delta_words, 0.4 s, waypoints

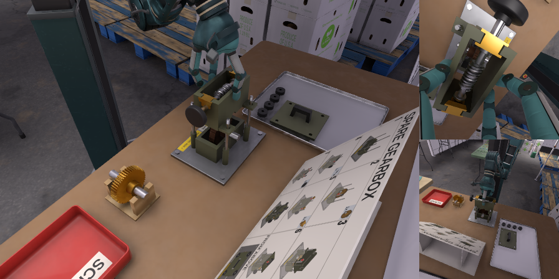R 8 373 565, -6 100 5, -81 -8 58, 50, tips 0 -67 154, 14 8 155, -14 8 157. Base. Camera 571, 1 70 71, 100 -1 0

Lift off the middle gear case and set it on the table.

R up 50 near 4 tipright 1 close 15t500539498i489494494m511494495 B500500500
